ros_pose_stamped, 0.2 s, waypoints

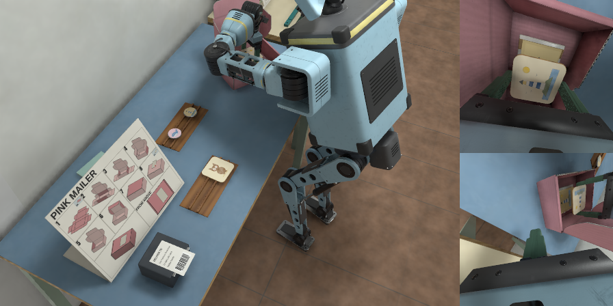R 401 -272 924, 21 58 -79, 27 74 62, 0. L 475 -39 887, 0 1 -100, -95 32 0, 94. Base. Camera -465 1170 2041, 42 -48 -77, -75 -66 0
right_pose: {position: {x: 0.4013, y: -0.2723, z: 0.9236}, orientation: {x: 0.163, y: 0.931, z: 0.322, w: 0.056}}
right_gripper: {position: 0.0000}
left_pose: {position: {x: 0.4754, y: -0.0385, z: 0.8867}, orientation: {x: -0.581, y: 0.814, z: 0.004, w: 0.002}}
left_gripper: {position: 0.0943}
base: {forward: 0.0000, left: 0.0000, turn_left: 0.000}

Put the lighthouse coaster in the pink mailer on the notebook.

right_pose: {position: {x: 0.4010, y: -0.2720, z: 0.9238}, orientation: {x: 0.163, y: 0.931, z: 0.322, w: 0.056}}
right_gripper: {position: 0.0003}
left_pose: {position: {x: 0.4752, y: -0.0399, z: 0.8627}, orientation: {x: -0.581, y: 0.814, z: -0.001, w: 0.002}}
left_gripper: {position: 0.0894}
base: {forward: -0.0002, left: -0.0002, turn_left: 0.000}
